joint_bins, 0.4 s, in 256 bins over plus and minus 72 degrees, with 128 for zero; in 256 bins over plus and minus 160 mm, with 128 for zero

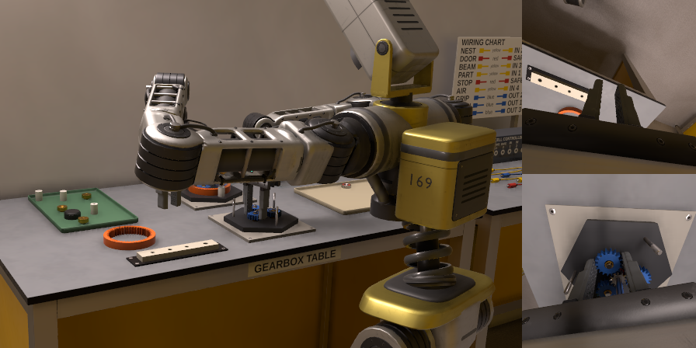R joints 84 21 -92 93 -96 86 -18, 443 -46 893, 1 -1 -100, 100 1 1, 38. L joints 114 82 -98 126 102 -100 42, 319 330 1021, 0 0 -100, 4 100 0, 20. Torso joints 398. Base. Camera -666 1165 1409, 65 -72 -25, -73 -68 4

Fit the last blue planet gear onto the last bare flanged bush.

128 128 128 128 128 128 128 116 128 128 128 128 128 128 128 46 128 128 128 128
